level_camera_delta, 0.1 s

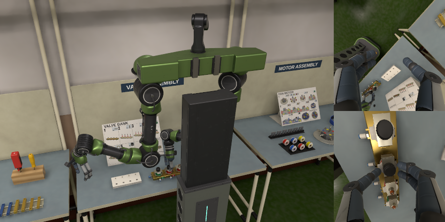R 9 1217 1452, -5 99 15, -28 -15 95, 35, tips 0 -27 145, 12 25 147, -12 26 146. L -446 974 1099, 0 100 0, -79 0 61, 60, tips 0 39 145, 12 -38 146, -12 -38 147. Base. Camera 2111, 0 48 88, 100 0 0

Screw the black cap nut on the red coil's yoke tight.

R500500499499493499501t500500500i500500500m500500500 L500500500500500500501i500501500m500500500 B500500500
